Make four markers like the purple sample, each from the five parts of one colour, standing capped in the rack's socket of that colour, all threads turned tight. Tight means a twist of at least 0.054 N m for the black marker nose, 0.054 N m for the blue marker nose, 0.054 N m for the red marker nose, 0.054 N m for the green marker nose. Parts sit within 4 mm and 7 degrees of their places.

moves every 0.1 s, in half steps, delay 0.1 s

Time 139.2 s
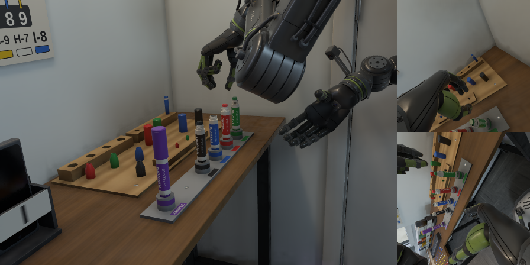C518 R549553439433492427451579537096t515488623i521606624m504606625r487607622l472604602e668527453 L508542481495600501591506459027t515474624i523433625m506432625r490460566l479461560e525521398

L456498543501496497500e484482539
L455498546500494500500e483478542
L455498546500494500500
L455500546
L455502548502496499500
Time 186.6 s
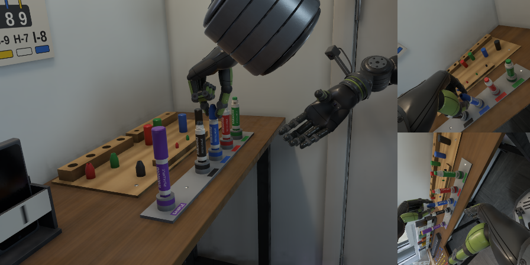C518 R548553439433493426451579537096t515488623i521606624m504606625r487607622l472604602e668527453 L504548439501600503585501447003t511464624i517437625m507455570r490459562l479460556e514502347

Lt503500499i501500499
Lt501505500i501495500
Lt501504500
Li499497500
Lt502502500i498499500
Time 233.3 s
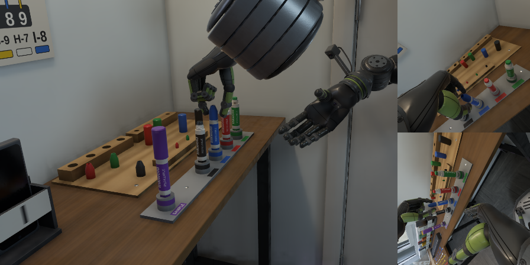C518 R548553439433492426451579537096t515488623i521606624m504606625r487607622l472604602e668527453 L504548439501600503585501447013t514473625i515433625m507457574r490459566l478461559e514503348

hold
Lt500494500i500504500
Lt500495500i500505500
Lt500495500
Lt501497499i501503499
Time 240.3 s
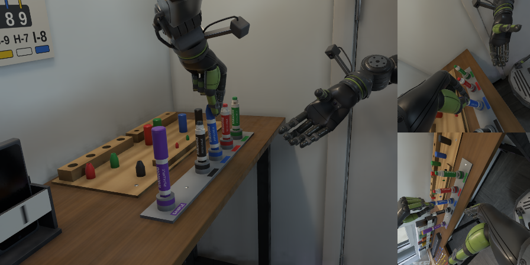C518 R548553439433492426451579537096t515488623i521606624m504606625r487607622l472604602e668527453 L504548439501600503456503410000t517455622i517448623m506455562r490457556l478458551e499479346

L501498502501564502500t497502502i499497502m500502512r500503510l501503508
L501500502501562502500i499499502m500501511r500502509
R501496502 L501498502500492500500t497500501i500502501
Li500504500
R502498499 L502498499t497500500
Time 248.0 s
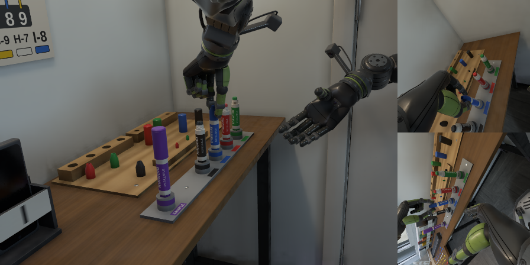C518 R548552439433492426451579537096t515488623i521606624m504606625r487607622l472604602e668527453 L504548439501600503541503409005t515468625i516439626m507456566r490458559l479460553e506484340

L500498500498518501500
L500498500500520500500
L501498502500520500500
L501500502500518500500
L502498499501518502500
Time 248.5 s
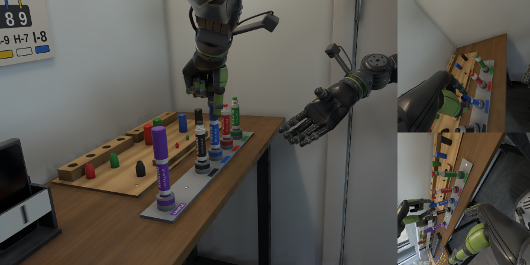C518 R548552439433492426451579537096t515488623i521606624m504606625r487607622l472604602e668527452 L504548439501600502524502403005t516467625i516439626m507456566r490458559l479460553e504480341

L502498499501518502500
L501498502500518500500t498495498
L501498502500518500500
L501498502500518500500
L502498499500518500500
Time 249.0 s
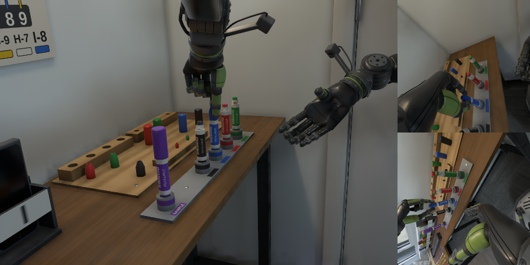C518 R548552439433492426451579537096t515488623i521606624m504606625r487607622l472604602e668527453 L504548439501600503507503400004t516467624i516439626m507456566r490458559l479460553e502477341

L500498500500520500500
L503498501500520500500
L501498502501518502500i500506498
L501498502501518502500
L501498502500518500500
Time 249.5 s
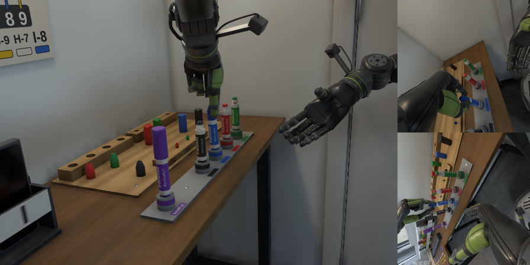C518 R548552439433492426451579537096t515488623i521606624m504606625r487607622l472604602e668527453 L504548439500600503491503400003t515466624i516441625m507456566r490458559l479460553e501476342

L501498502500518500500i501504499
L503498501500518500500
L503498501500518500500
L501498502500516500500t499496499
L501498502500510500500
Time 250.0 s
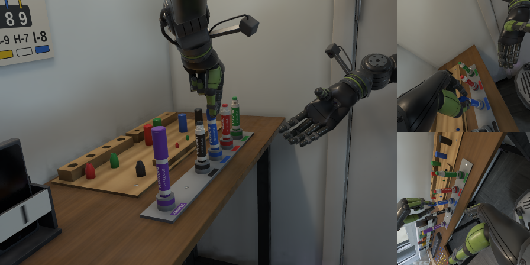C518 R548552439433492426451579537096t515488623i521606624m504606625r487607622l472604602e668527453 L504548439501600503472503404001t515465623i516442625m507456566r490458559l479460553e500477344

hold
hold
Lt500498500e507512497
Lt500499500i500501500
Lt500502500i500498500
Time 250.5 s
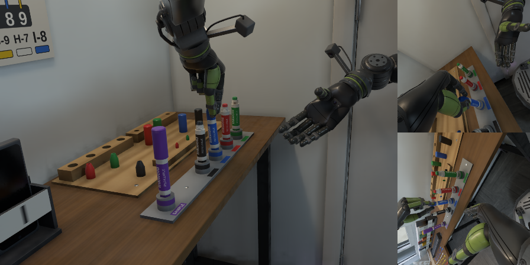C518 R548552439433492426451579537096t515488623i521606624m504606625r487607622l472604602e668527453 L504548439501600503469503405000t515465624i516442625m507456566r490458559l479460553e500478344

Lt500504500i500496500
Lt500506500i500493500m500500501r500500501l500500501
Lt500507500i499493500m500500502r500500502l500500503
hold
Lm500500502r500500502l500500503
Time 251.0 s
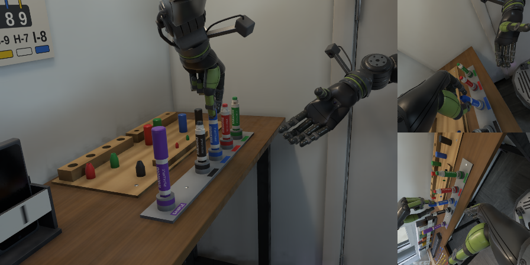C518 R548552439433492426451579537096t515488623i521606624m504606625r487607622l472604602e668527453 L504548439501600503469503405010t515471624i516436625m507456567r490458560l478460554e501479344

Lt500501501i499499501m500500502r500500502
Lm500500502r500500502l500500502
Lm500500502r500500502
Lm500500502r500500502l500500501
Lm500500502
Lm500500502r500501501l501501501
Lm499500502r500501501
Lm499500502
Lm500500502r500501501l500500501
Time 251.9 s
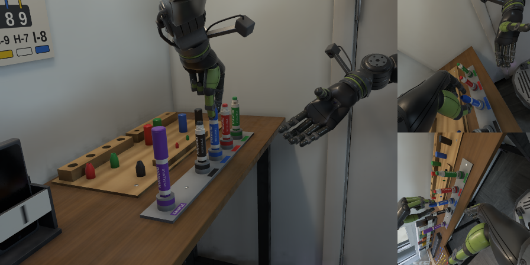C518 R548552439433492426451579537096t515488623i521606624m504606625r487607622l472604602e668527453 L504548439501600503469503405014t515474625i515433626m506456572r490459565l479461559e501479344

Lm500500502
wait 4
L501500502
hold
hold
L503502501
L503506501
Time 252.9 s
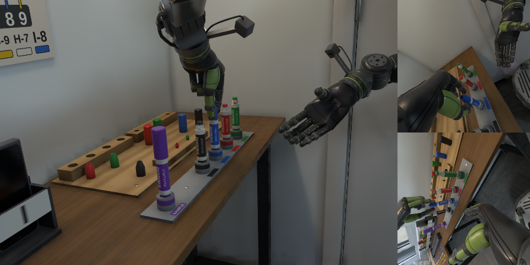C518 R548552439433492426451579537096t515488623i521606624m504606625r487607622l472604602e668527453 L504548439501600503469503405014t515474625i515433626m506457574r490460566l478461560e501479344

hold
L503500501
hold
hold
Lt500494500i500507500
hold
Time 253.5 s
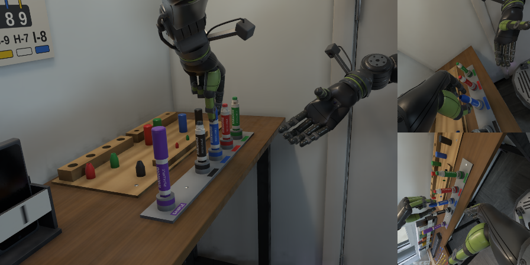C518 R548552439433492426451579537096t515488623i521606624m504606625r487607622l472604602e668527453 L504549439501600503469503405014t515473625i515433626m506457574r490460566l478461560e501479344

Lt500494500i501507500
Lt500494500i501507500
Lt500496498i501506498
Lt501491497i502510496m500500498r500500498l500500498
Lt501485495i502515494m500500497r500500497l501500497
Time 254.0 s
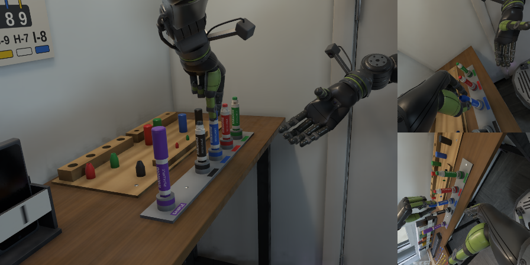C518 R548552439433492426451579537096t515488623i521606624m504606625r487607622l472604602e668527453 L504549439501600503469503405005t515468625i516441626m506456574r490460565l478461559e501479344

Lt501484495
Lt502483495i502514495m500500497r500500497l501499497
Li502515495m500500497r500500497
Li503516494m500500497l500500498
Lt502483494m500500497r500499497l500500498
Lm500500497l500500498
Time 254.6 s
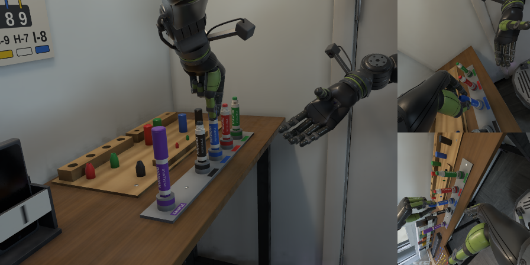C518 R548552439433492426451579537096t515488623i521606624m504606625r487607622l472604602e668527453 L504549439501600503469503405003t515467624i516441626m506456569r490460561l479460555e501479344

Li502517494m500500497r500499497l500499498
Lt502483494i502517493m500500497l500499498
Lt502482494i503518493m500500497r500499498l500499498
hold
L502498499501502502500t503481493m500499498r500499499l500499499
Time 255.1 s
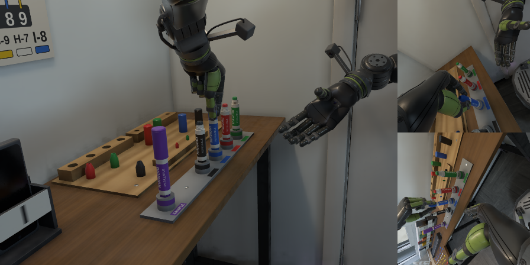C518 R548552439433492426451579537096t515488623i521606624m504606625r487607622l472604602e668527453 L504549439501600503469503405003t515467624i516442626m506456564r490458557l478459552e501479344

L502498499501506502500i504519492r500499499
L501498502500508500500t503480493
L501498502500510500500
L497496503500510500500t500487495i500511495
L498496505500508500500
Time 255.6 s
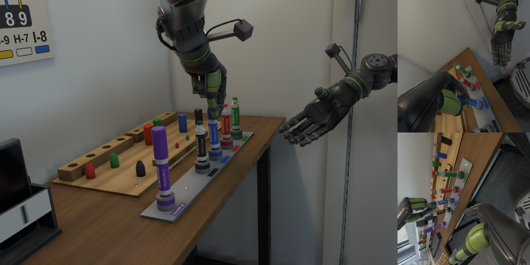C518 R548552438433493426451579537096t515488623i521606624m504606625r487607622l472604602e668527453 L504549438501600503463503407000t516459622i520453621m506455563r490457556l478458551e501480345

L500496504500508500500
L498496505501510502500t500506502i498493504m500502511r500502510l501503509
L498498505501510502500t500506502i498494504
L499498503500508500500
L497498503500508500500t500499500i499497502
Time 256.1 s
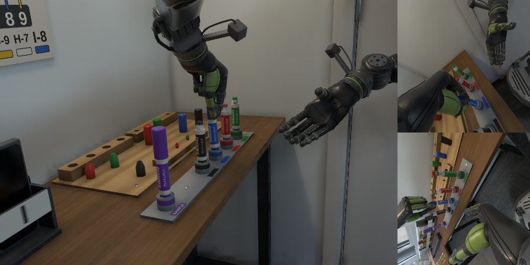C518 R549552439433492426451579537096t515488623i521606624m504606625r487607622l472604602e668527453 L505549438501600503456503410000t515463624i518452623m506457571r490460564l479461558e500481346

L498498505500508500500t501489497i501504498m500499499r500500499l500500499
L501498502500500500500t501482494i502511494m500500497r500500497l500500497
Lt502480493i503514493m500500497l501500497
Lm500500497r500500497l501499497
Lm500500497r500500497l501499497
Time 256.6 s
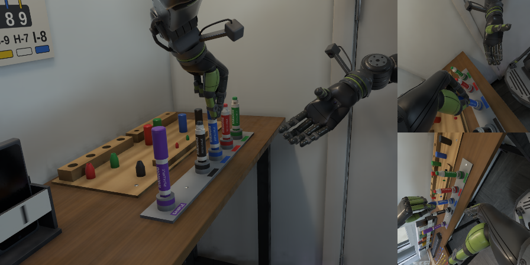C518 R548552439433492426451579537096t515488623i521606624m504606625r487607622l472604602e668527453 L505549438502600503453503412000t515460623i517452624m506457571r490459563l479461557e500481346

Li503514493m500500497
Lt502482493m500500497r500500497l500500498
Lm500500497l500500498
Lm500500497r500499497l500500498
Lm500500497l500499498
